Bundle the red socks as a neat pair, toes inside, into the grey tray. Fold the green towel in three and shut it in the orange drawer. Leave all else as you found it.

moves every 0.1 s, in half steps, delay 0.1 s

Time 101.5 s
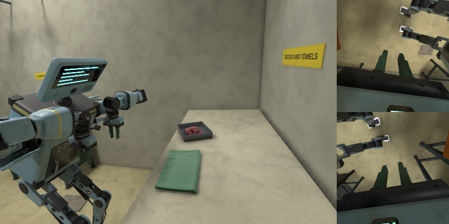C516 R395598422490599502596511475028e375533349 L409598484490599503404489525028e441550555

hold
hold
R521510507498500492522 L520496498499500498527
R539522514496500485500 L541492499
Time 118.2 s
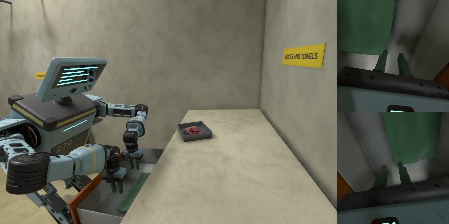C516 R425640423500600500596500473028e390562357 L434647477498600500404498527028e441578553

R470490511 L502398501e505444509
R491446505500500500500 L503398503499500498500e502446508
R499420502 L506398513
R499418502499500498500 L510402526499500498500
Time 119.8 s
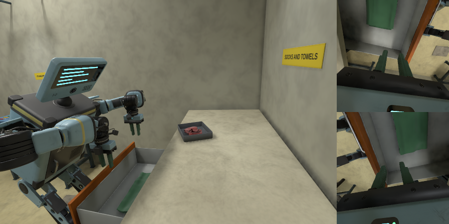C516 R415610429502600499596498473034e388544357 L440599494500600500404500527028e435554571

R420506575498500492500 L514466548
R421510579498500492500 L514466548
R431528572498500494500 L514470542
R447548561499500496500e545514583 L511478530500502500500
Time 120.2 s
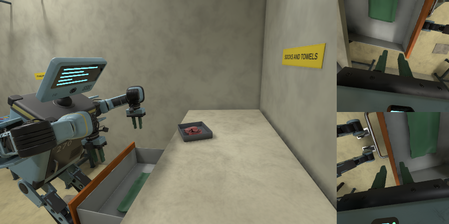C516 R398611444508600497596492473034e397542370 L443591504500600499404500527028e430552579

R470566546e537532571 L505490517
R489574534e529544550 L502496506
R499582527502500499500e522554540
R502582522e518556534 Le503498497
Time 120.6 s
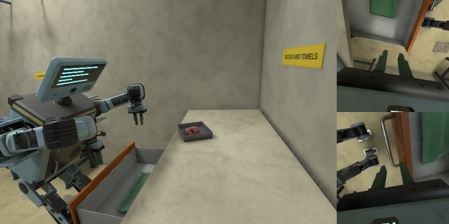C516 R391624455510599496596490473034e405548385 L444588508500600499404500528028e428552582

R504572513e511548524
R505562503
R506552498
R506538498
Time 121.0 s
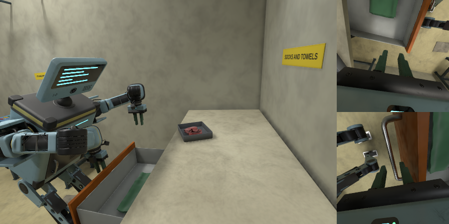C516 R392640458510599497596490473034e408558391 L444588508500600499404500528028e428552582

R508524498
R513514494499500498490
R528506490498500494500
R548502486497500490482
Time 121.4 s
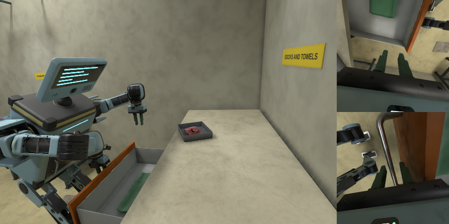C516 R394646457511599497596489473032e408562390 L444588508500600499404500528028e428552582

R581502479495500483500
R608502471493500475500e496478487
R627502465492500471500e497476488
R640504464491500469500e497482490
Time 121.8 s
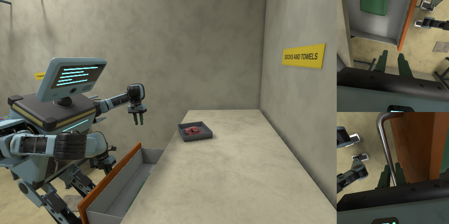C516 R408647453522597494594477474014e407560388 L444588508500600499404500528028e428551582

R645500460491500467500e497488490
R644498459491500467500e498496494
R634500459492500471500e499502498
R622500463492500473500e501506504
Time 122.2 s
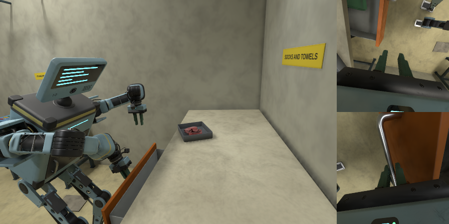C516 R438647445543589488586455476014e406558386 L444588508500600499404500528028e428552582

R601500469495500476500e502508506
R581502477496500480500
R558502485496500487500
R541502490497500490500
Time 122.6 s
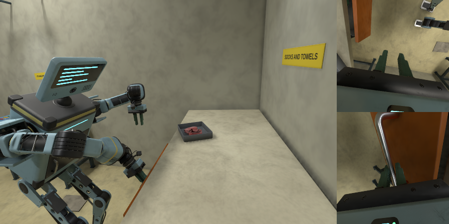C516 R460647438558580484577440478014e407559387 L444588508500600499404500528028e428551582

R527502494498500494500
R520500496499500496500
R516500498
R513500496
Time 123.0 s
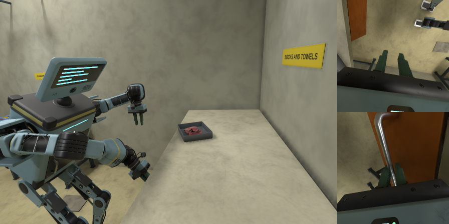C516 R467647437561577483574436479014e407561388 L444588508500600499404500528028e428551582

R512500497
R512498497
R513496496
R515496496499500498519
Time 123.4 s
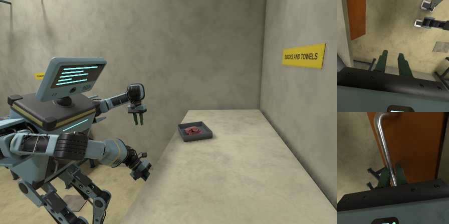C516 R468648436561577483574437479015e407562389 L444588508500600499404500528028e428551582

R513496496
R506494498499500498524
R487482504
R471454508e497464490
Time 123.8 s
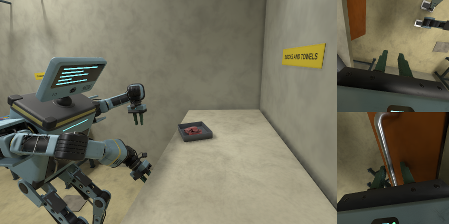C516 R468648436561578483575437479039e407562389 L444588508500600499404500528028e428551582

R437426518499500498500e493436490
R412404525e488424487 Le498496501
R406392527e484418488
R409412522e484434496
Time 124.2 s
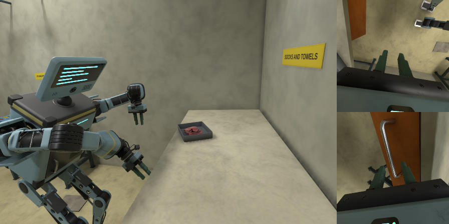C516 R457633440563576483573435479040e405550386 L444588508500600499404501528028e428551582

R446442514
hold
hold
hold
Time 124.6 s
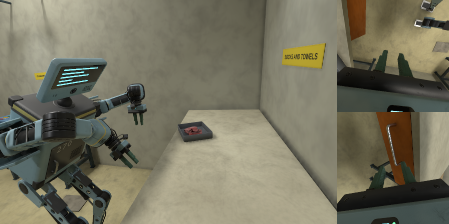C516 R445620443562576483573435479040e403541385 L444588508500600499404500528028e428551582

R498500501
hold
R498500501
R498500501
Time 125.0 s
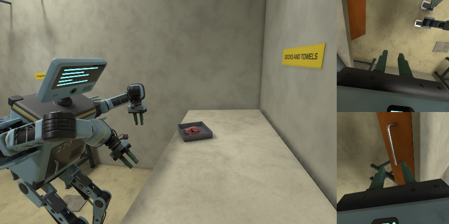C516 R445621443562576482574436480040e403541385 L444588508500600499404500528028e428551582

hold
hold
hold
hold
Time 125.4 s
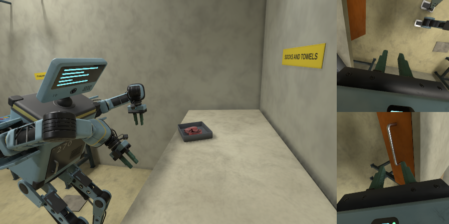C516 R444621443562577482574436480040e403541386 L444588508500600499404500528028e428551582

hold
hold
hold
hold
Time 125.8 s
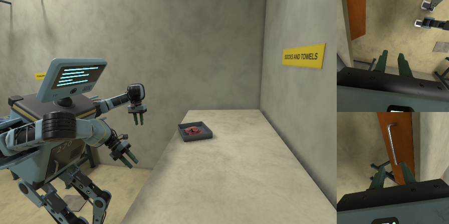C516 R444621443562577482574436480040e403541386 L444588508500600499404500528028e428551582

done
